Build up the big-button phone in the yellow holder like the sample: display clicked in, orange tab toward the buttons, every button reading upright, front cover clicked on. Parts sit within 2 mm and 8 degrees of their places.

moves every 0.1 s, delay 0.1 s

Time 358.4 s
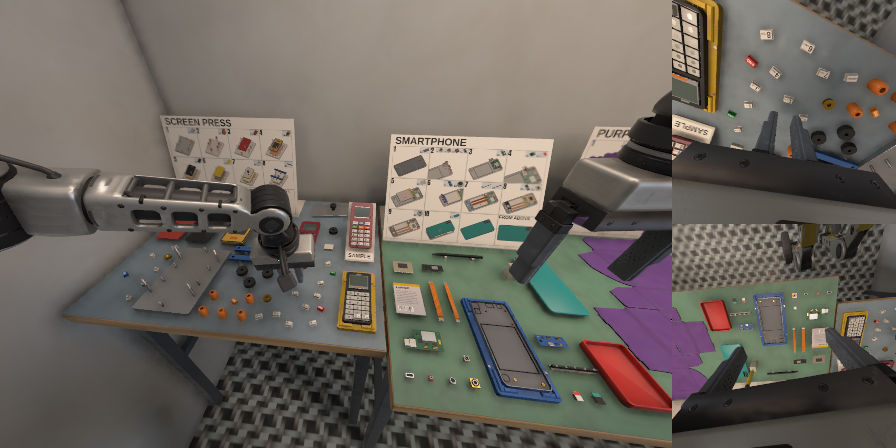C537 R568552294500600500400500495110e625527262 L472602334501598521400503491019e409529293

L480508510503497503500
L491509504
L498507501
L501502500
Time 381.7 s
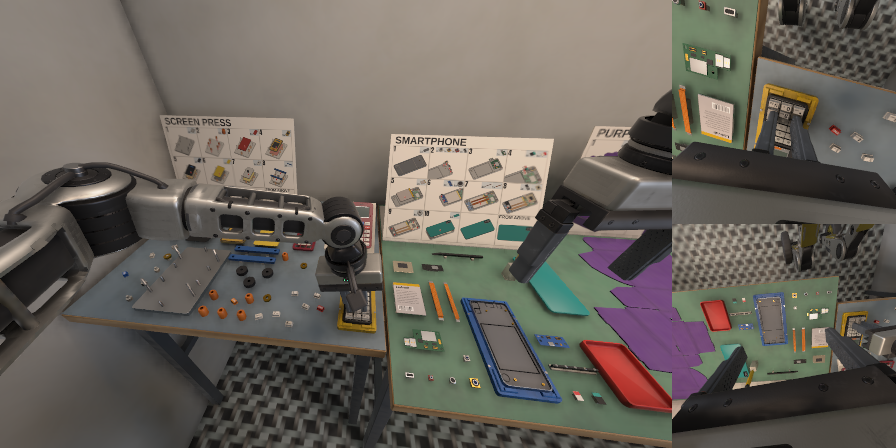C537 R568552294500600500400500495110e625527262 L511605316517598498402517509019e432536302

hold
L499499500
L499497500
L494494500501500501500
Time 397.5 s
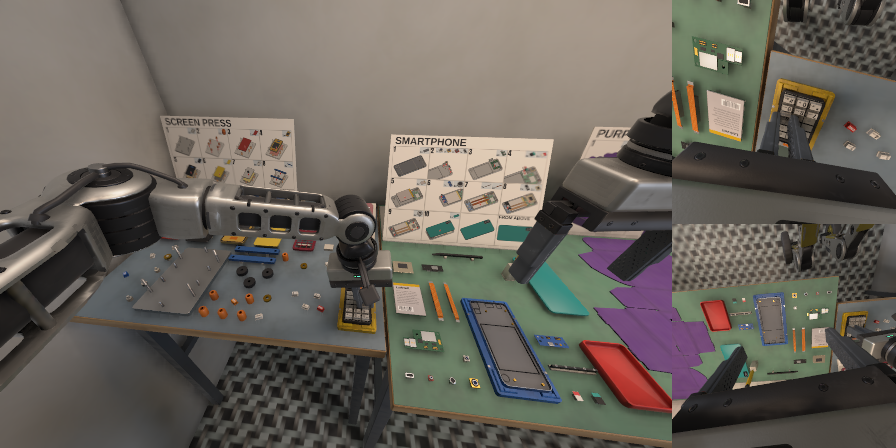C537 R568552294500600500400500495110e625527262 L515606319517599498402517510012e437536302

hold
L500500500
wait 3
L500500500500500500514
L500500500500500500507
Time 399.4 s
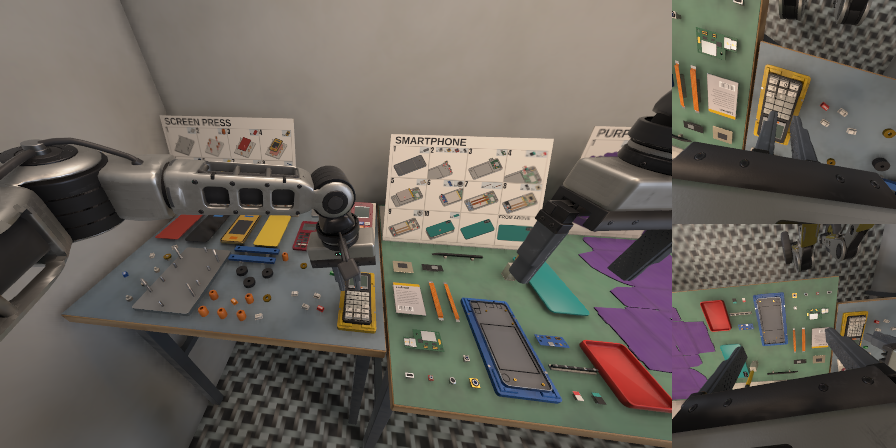C537 R567552294500600500400500495110e625527262 L501593323516599502401516504019e425528299

L439500516503494502500
L439502517503494503500e458497481
L440500518503494503500e463496480
L440498518502494502500e465498478
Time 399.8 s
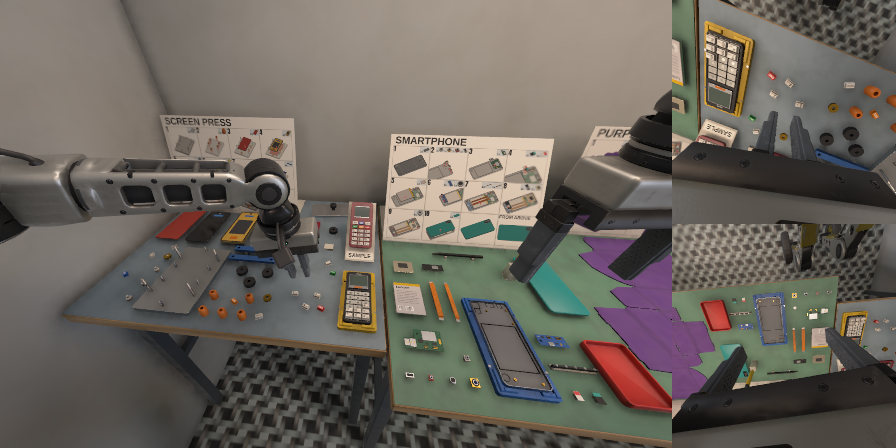C537 R568552294500600500400500495110e625527262 L474594330512599508401512496019e406528291

L440498518502494502500e468499477
L441499519503493503500
L441500518503493503500
L440500516503494503500
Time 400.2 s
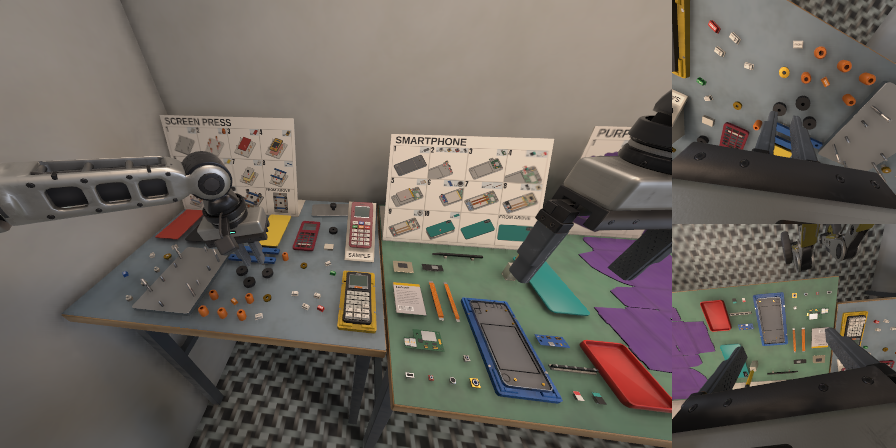C537 R568552294500600500400500495110e625527262 L451593337509599512401510488019e396528283

L439499516502494503500
L440499517502493503500e486499484
L442500517503493503500e488498485
L443499517503494503500
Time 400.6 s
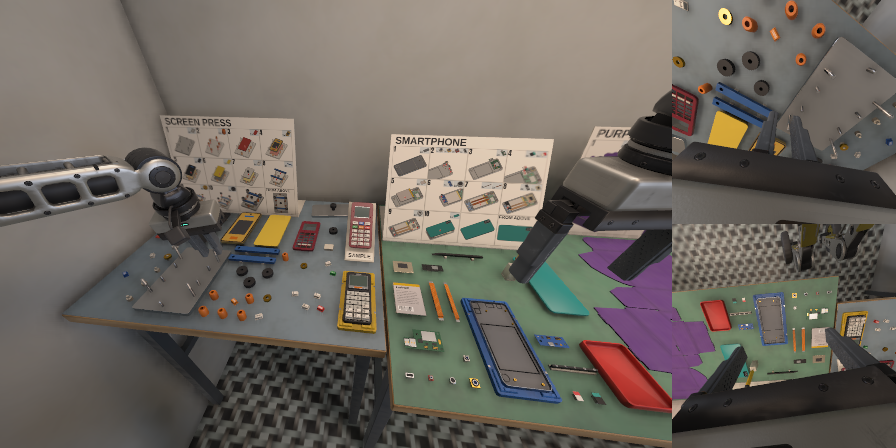C537 R568552294500600500400500495110e625527262 L422593345503599517403507477019e386529273

L443500517502494504500
L444500518502493504500
L444501518503493503500
L443501518503493503500
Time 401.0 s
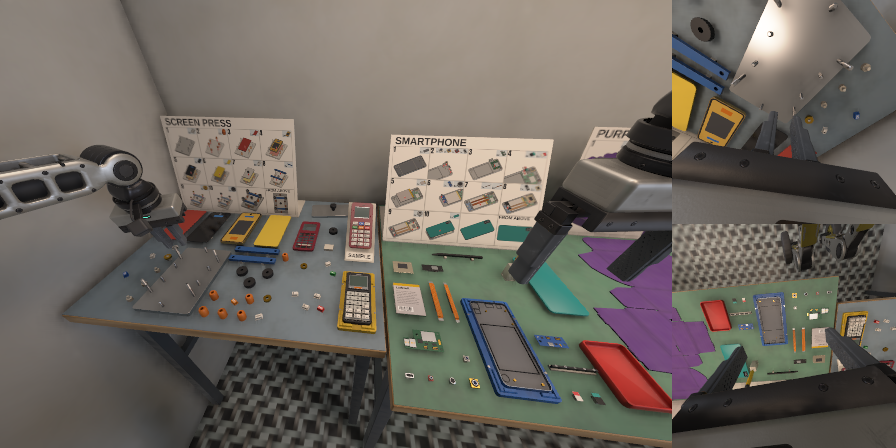C537 R568553294500600500400500495110e625527262 L397593352496598520405503468019e384531271

L443501517502494503500e505502506
L445502515502494503500e508500510
L458509510502495503500e507504510
L479519506e505511507
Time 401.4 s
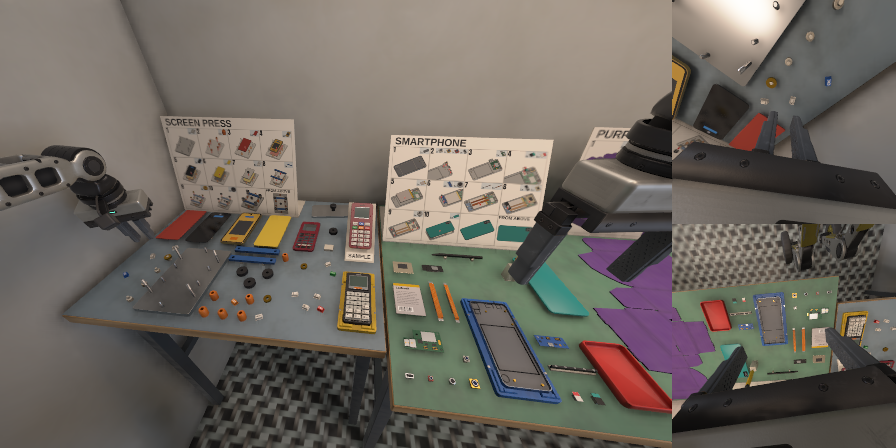C537 R568552294500600500400500495110e625527262 L374595357491597522408500460019e387532274

L495523502
L501517501
L501509500
L501503501
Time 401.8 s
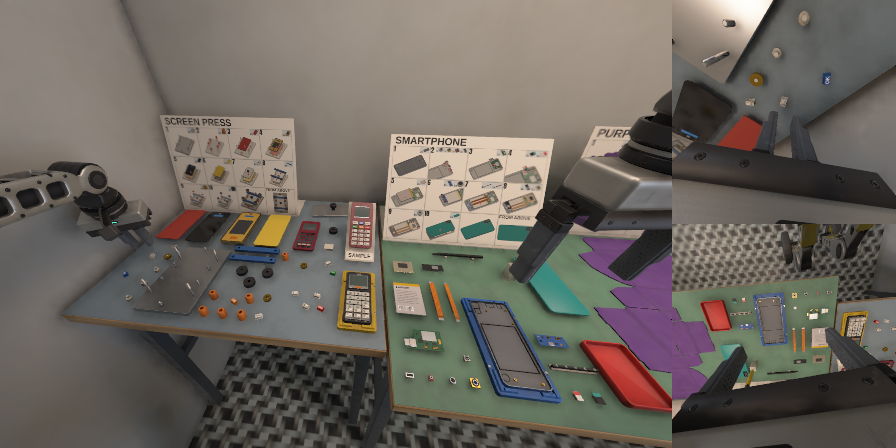C537 R568552294500600500400500495110e625527262 L372602358490597522409500460019e388535275

L501501501
hold
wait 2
L501501500500500500495
L502501499500501500500
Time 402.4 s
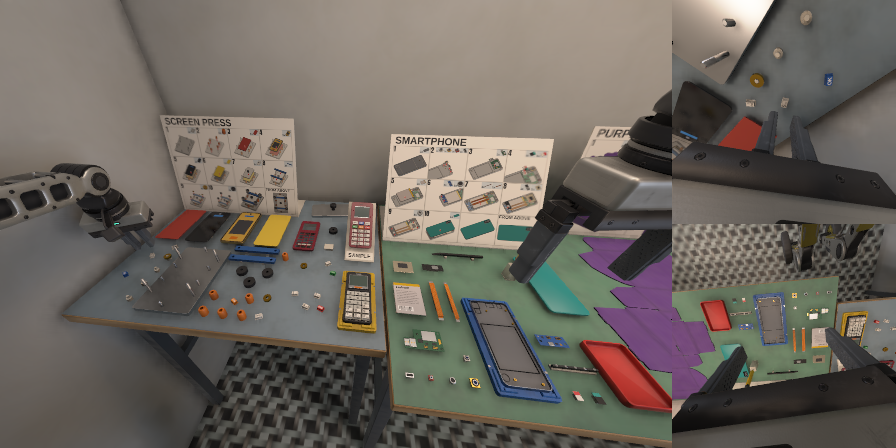C537 R568552294500600500400500495110e625527262 L373602358490597522409500460019e388536276

L502502499
L500503500
L500505500
L500505500
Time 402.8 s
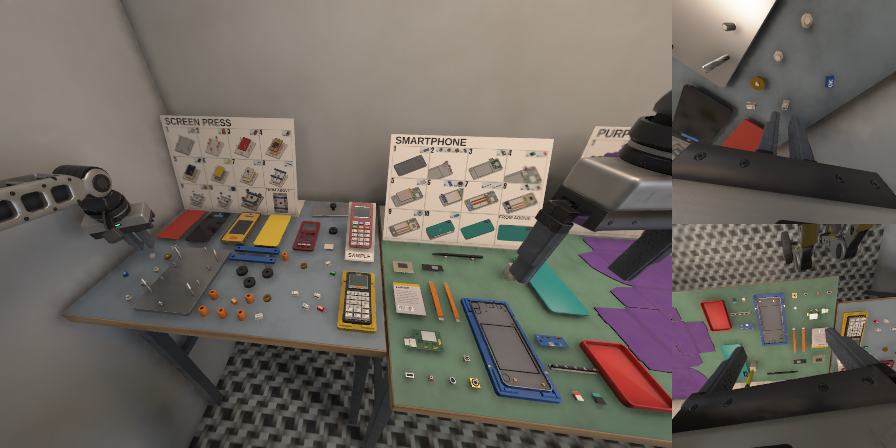C537 R568552294500600500400500495110e625527262 L373603358490597522408500460014e388536276

L500505500
L500505500
L501506500
L501506500
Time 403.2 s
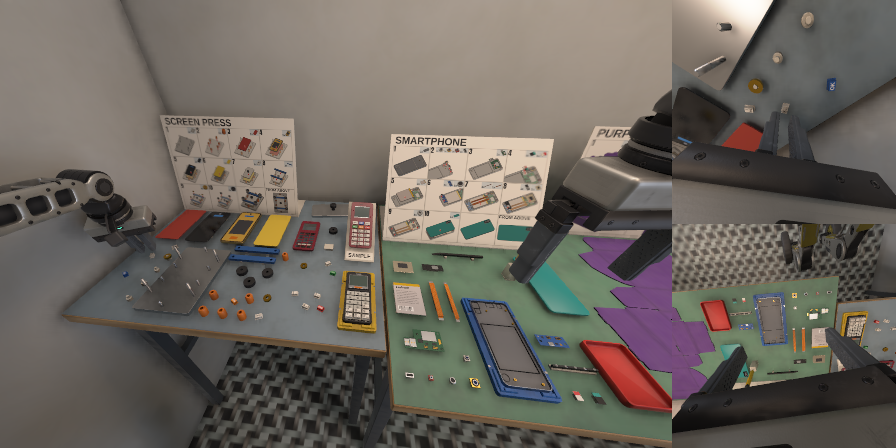C537 R568552294500600500400500495110e625527262 L373606358490597522408500460014e388538276

L500506500
L500505500
L500506499
L499506499
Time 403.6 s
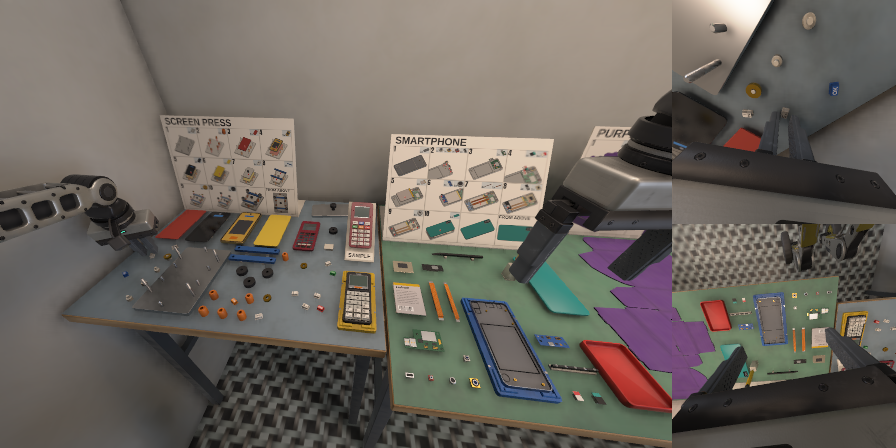C537 R568552294500600500400500495110e625527262 L373608358490597522408500460014e388539276

L499506499
hold
hold
L500500500
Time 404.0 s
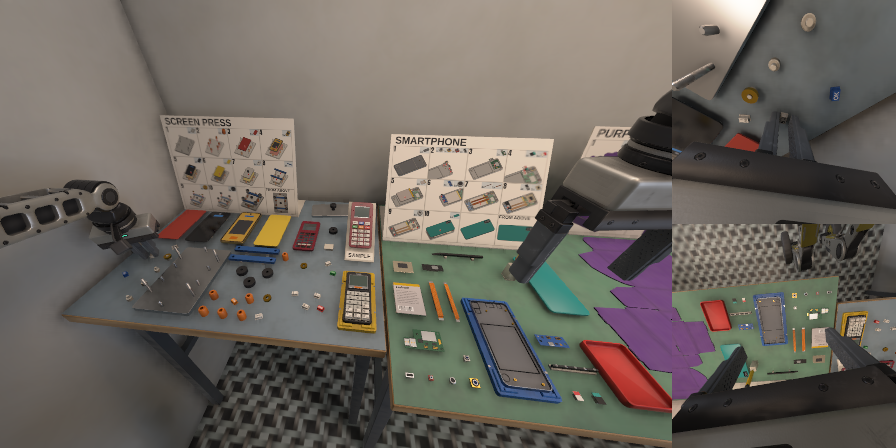C537 R568552294500600500400500495110e625527262 L373610358490597522408500460014e389540276

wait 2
L500500500500500500494
hold
L500500500500500500497
hold
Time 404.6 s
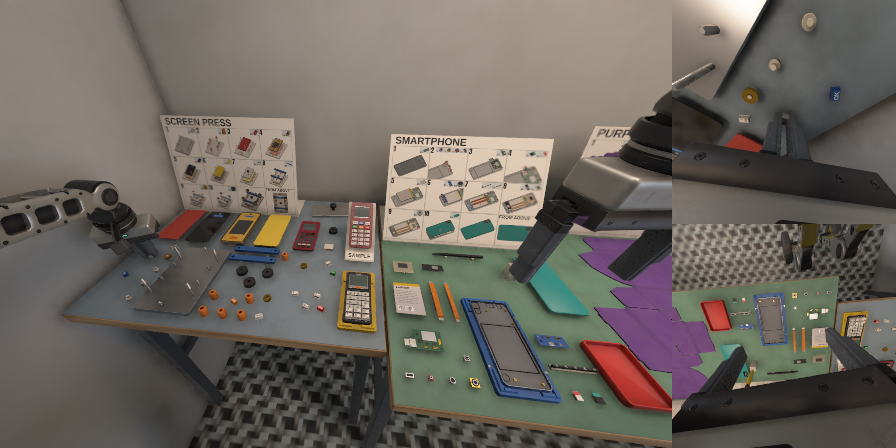C537 R568552294500600500400500495110e625527262 L373610358490597522408500460009e389540276

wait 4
L500498500
L500491501
L501481501
L503468500
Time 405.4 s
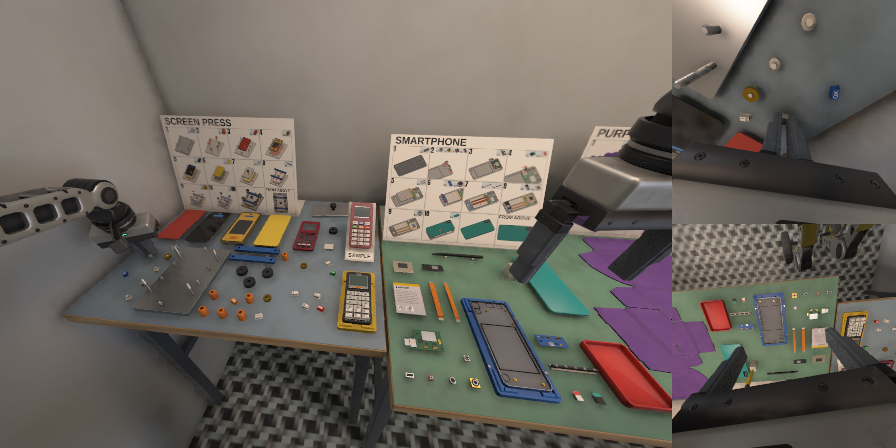C537 R568552294500600500400500495110e625527262 L373608358490597522408500460009e388538276

L506455499e496478496
L523462497500498500500
L545483492500496500500
L557497488499495500500
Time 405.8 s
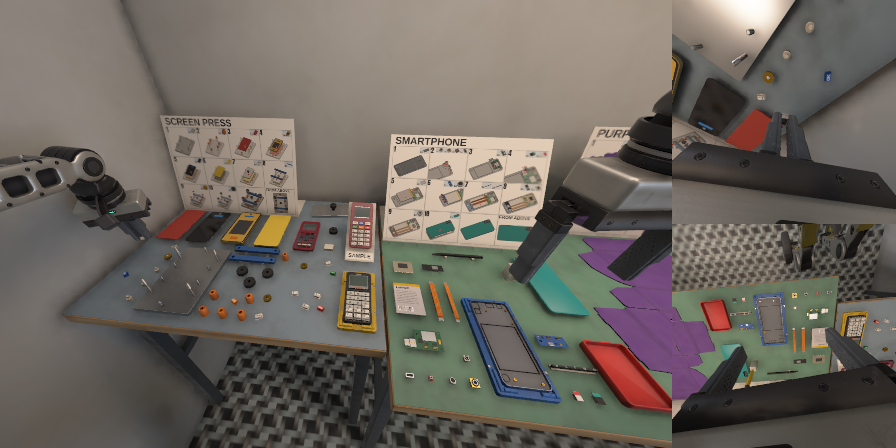C537 R568552294500600500400500495110e625527262 L381592357490597523409500458009e386531273

L561498487499494499500
L562498487500494499500e505493506
L561501488500495500500e509492510
L559501487499495500500e512494513
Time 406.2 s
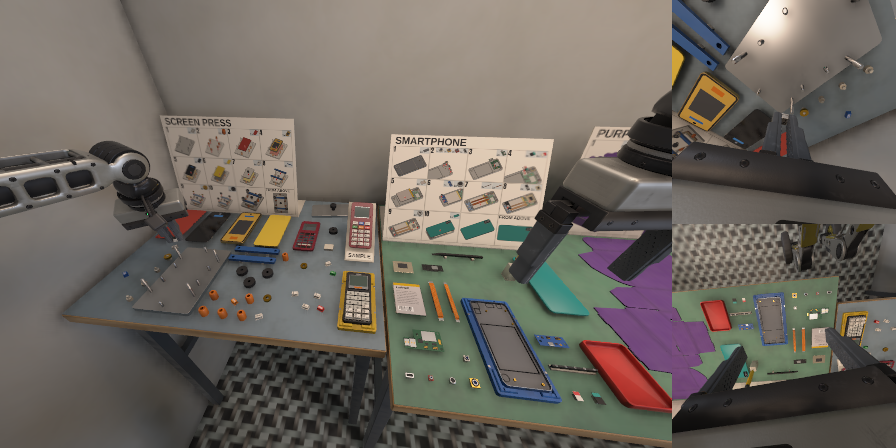C537 R568552294500600500400500495110e625527262 L407592352488597522413500451009e388528275

L558500486499494499500e515495516
L558500487500494499500e519495519
L559501489500494500500
L560503490500495500500
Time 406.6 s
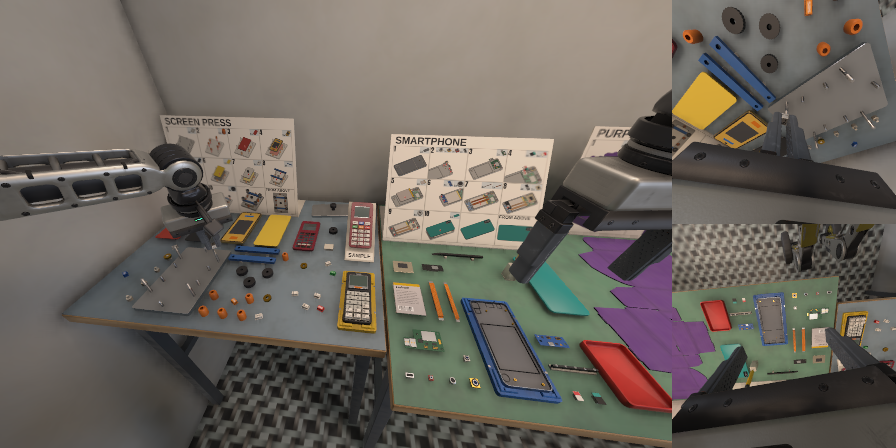C537 R568552294500600500400500495110e625527262 L430592347486597520417500445009e393526280

L559503490500495499500
L557502489500494499500e536498524
L557501487500494500500e538496522
L558501487500495500500e542500521
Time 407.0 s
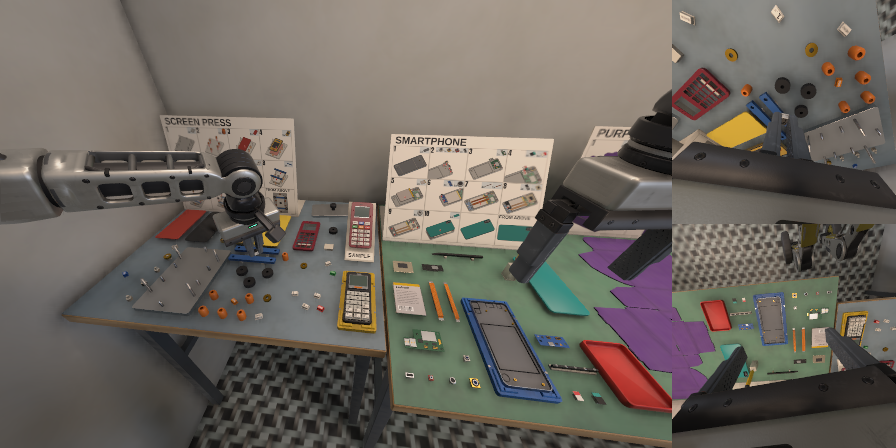C537 R568552294500600500400500495110e625527262 L459593342484597519423500437009e411525294

L560503488500495499500e546502519
L556510490500495499500
L547521492500496500500
L532529495500497500500
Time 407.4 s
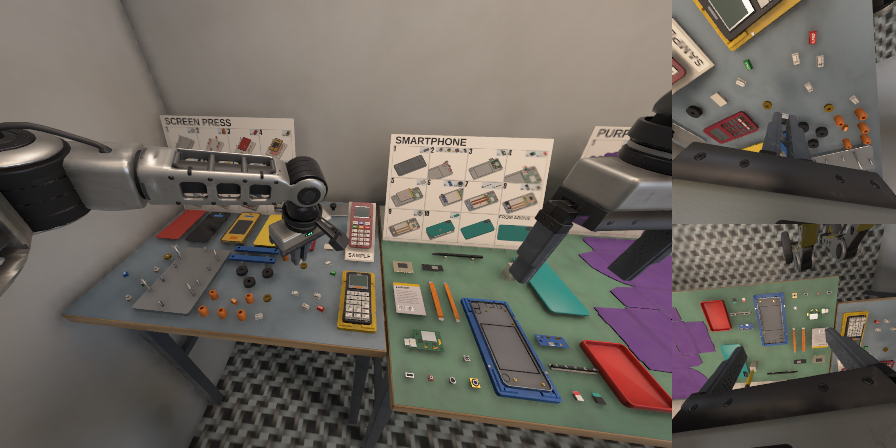C537 R567552294500600500400500495110e625527262 L481595338483597518427500432009e426526300

L515530498
L505524499
L501515499
L500509499
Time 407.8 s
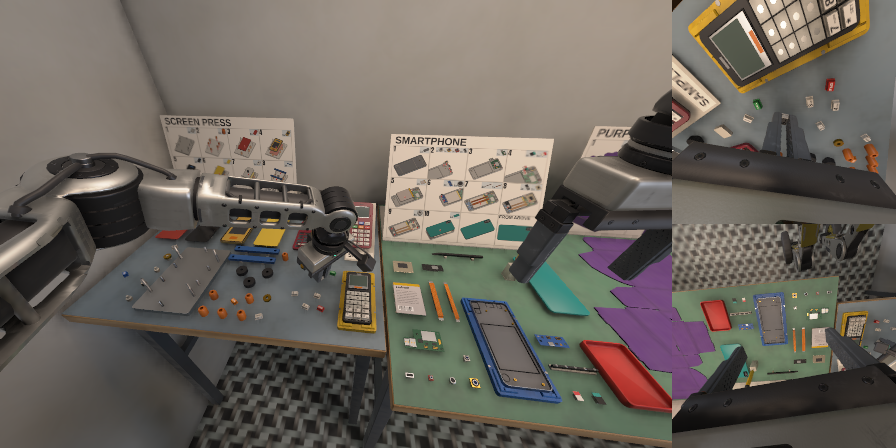C537 R568552294500600500400500495110e625527262 L490607336483597517429500430009e435535302

L500506500
L500505500
L500503500
hold
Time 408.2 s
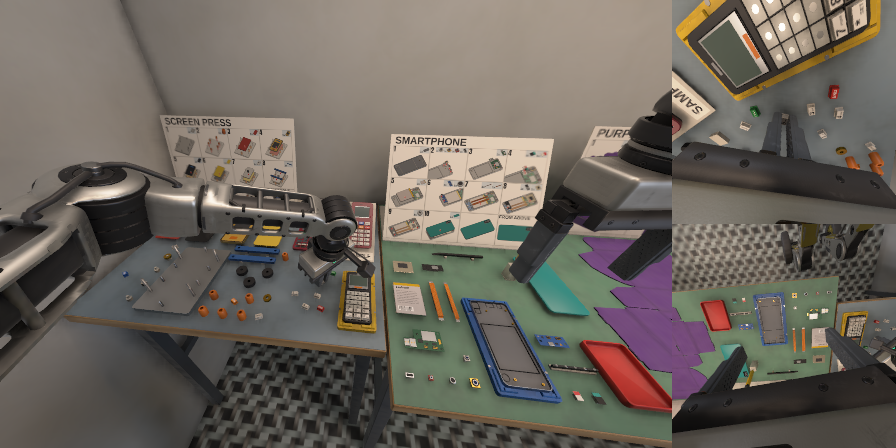C537 R568552294500600500400500495110e625527262 L490610336483597517429500430009e435536302

L499500500
hold
hold
hold
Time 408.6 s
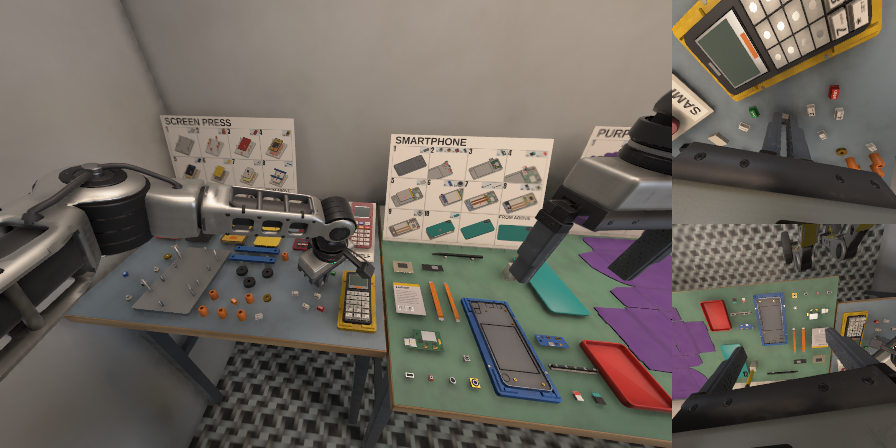C537 R568552294500600500400500495110e625527262 L490610336483597517429500430009e435536302

L500499500500500500514
L500499500500500500510
hold
hold
hold
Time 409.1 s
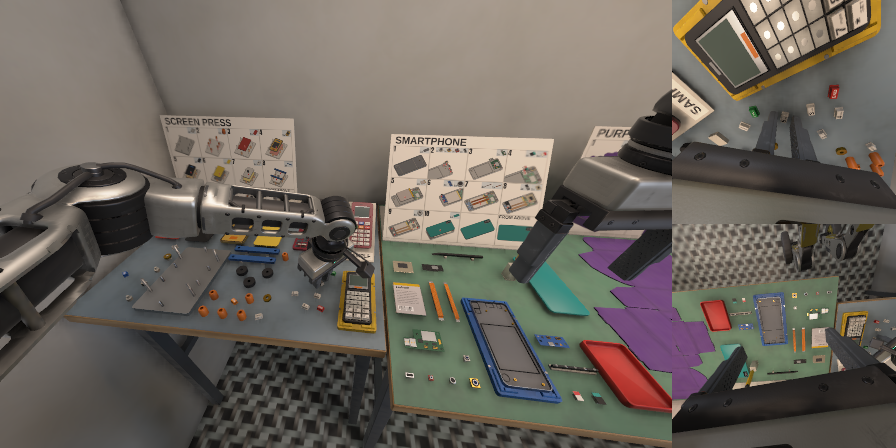C537 R568552294500600500400500495110e625527262 L490610336483597517429500430019e435536302

hold
L500499500
L500497501e501495501
L500492501
L500483501500502500500
L499478502500508500500
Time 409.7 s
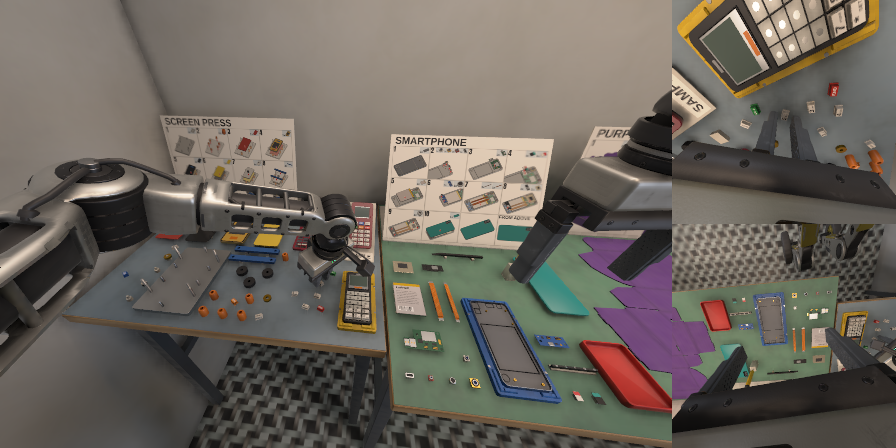C537 R568552294500600500400500495110e625527262 L490607337483597517429500430019e435533302

L500485502500525500500
L501495501500540500500e484494497
L501499501500546500500e481496496
L501500501500547500500
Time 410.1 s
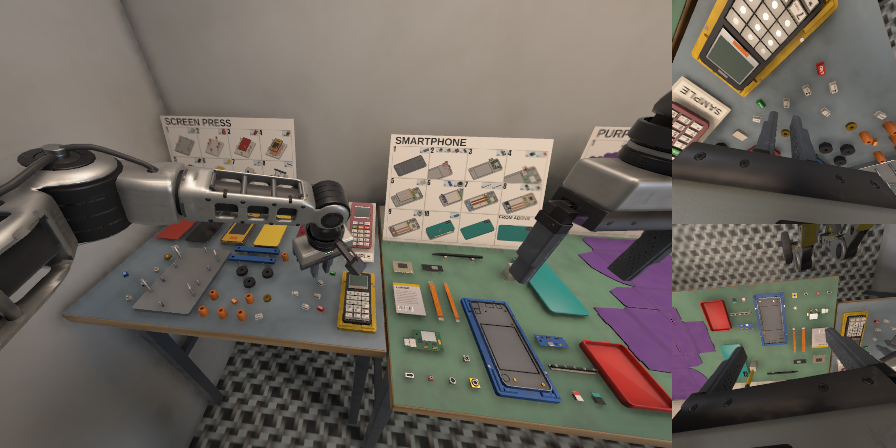C537 R568552294500600500400500495110e625527262 L490602337490597522409500458019e430530301

L501501500500547500500
L501501500500547500500e483500495
L501500500500546500500
L501501499500542500500
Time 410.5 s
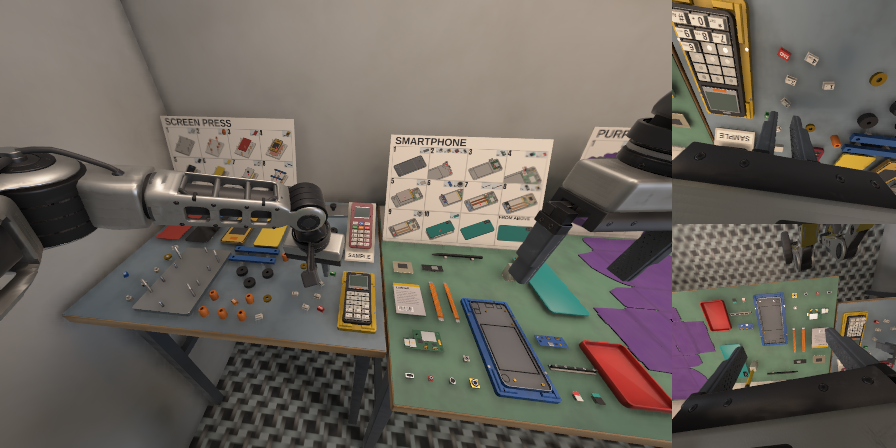C537 R568552294500600500400500495110e625527262 L491602337509597523407500536019e420531298

L500507499500531500500
L500511500500520500500
L500511500500510500500
L500510500
